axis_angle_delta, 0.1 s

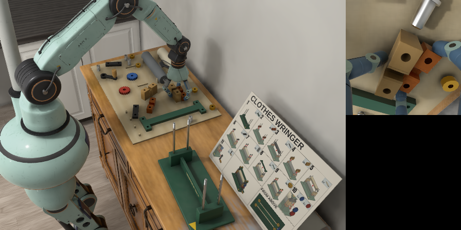R 547 77 30, 0 0 -100, 100 -8 0, 71, tips 0 -32 145, 47 24 147, -42 19 146. Base. Camera -50 -1070 1061, 33 67 -67, 90 -44 1

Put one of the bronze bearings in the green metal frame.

position: 0.0 0.0 1.9; gripper: 5.6; thumb: 0.0 0.1 0.0; index: -1.3 -0.4 -0.1; middle: 1.3 -0.3 -0.2
base: 0.0 0.0 0.0
